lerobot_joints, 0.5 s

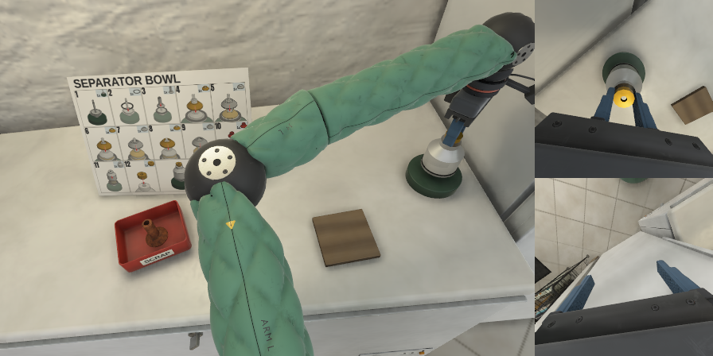R joints 95 51 -66 109 -77 115 -118, 692 -263 238, 0 0 -100, 0 100 0, 110. L joints 105 33 -93 88 102 -96 115, 853 115 151, 0 0 -100, -87 50 0, 32. Torso joints 504. Camera 285 348 662, 59 21 -78, 24 -97 -8
{"right_j1.pos": 95.3, "right_j2.pos": 50.6, "right_j3.pos": -65.6, "right_j4.pos": 108.8, "right_j5.pos": -77.1, "right_j6.pos": 115.4, "right_j7.pos": -118.2, "right_grip.pos": 100, "left_j1.pos": 105.5, "left_j2.pos": 32.7, "left_j3.pos": -92.7, "left_j4.pos": 87.7, "left_j5.pos": 102.4, "left_j6.pos": -95.9, "left_j7.pos": 115.3, "left_grip.pos": 29, "t1.pos": 503.9}

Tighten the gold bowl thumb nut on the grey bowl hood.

{"right_j1.pos": 95.2, "right_j2.pos": 50.6, "right_j3.pos": -65.6, "right_j4.pos": 108.9, "right_j5.pos": -77.2, "right_j6.pos": 115.3, "right_j7.pos": -118.2, "right_grip.pos": 100, "left_j1.pos": 102.8, "left_j2.pos": 32.7, "left_j3.pos": -88.9, "left_j4.pos": 87.9, "left_j5.pos": 100.0, "left_j6.pos": -98.1, "left_j7.pos": 53.8, "left_grip.pos": 0, "t1.pos": 505.5}
